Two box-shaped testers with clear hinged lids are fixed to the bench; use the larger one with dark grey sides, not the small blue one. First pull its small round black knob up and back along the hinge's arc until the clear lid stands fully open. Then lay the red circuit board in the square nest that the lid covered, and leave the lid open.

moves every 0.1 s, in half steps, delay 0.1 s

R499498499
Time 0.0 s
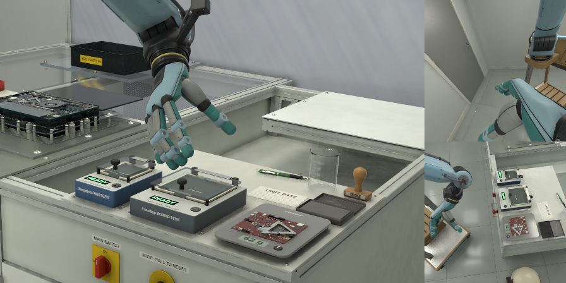C517 R499578500565567464445509417096t515488623i521606624m504606625r487607622l472604602e433497475

Rt507504501i500503499m500501500
Rt537526501i501509496m500509499r500504499
Rt558557487i503525486m500522495r499513495l497504497
Rt550582467i505530479m500539482r497528485l494509493
Rt510588453i505528478m500535479r496531480l490516486
Rt485561464i503516485r496521484l491516485
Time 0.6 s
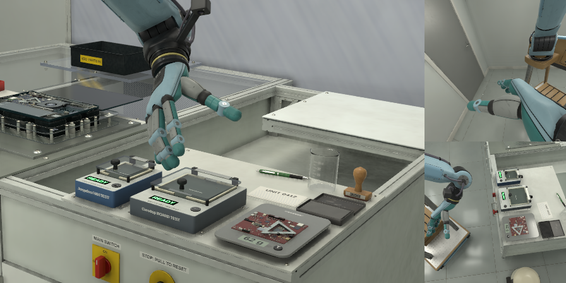C517 R499578500565567464444509417074t574540612i524627613m504630620r486621616l470606601e433497475

Rt480531481i501505495m501507493l494508492
Rt489509495i500501499m501499501r499502498
Rt494498506i501490509m500476517r500489509l499499501
Rt491489513i502484513m500419516r503442521l503475513
Rt484483516i502473518m501395476r507403494l511434505
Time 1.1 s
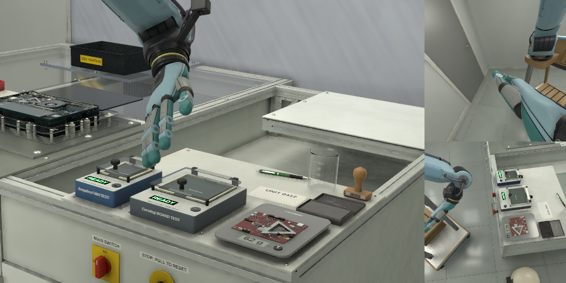C517 R499578500565567464445509417027t559600578i527639602m505645609r483640603l461617592e433497475

Rt477482511m501420445r507413452l516423471
Rt482491505i501487507m501469449r506455440l511449452
Rt491495502i500494503r501492462l507485462
Rt498497500m500500493l503500486
Rt500497501m500501495r500501496l501501495
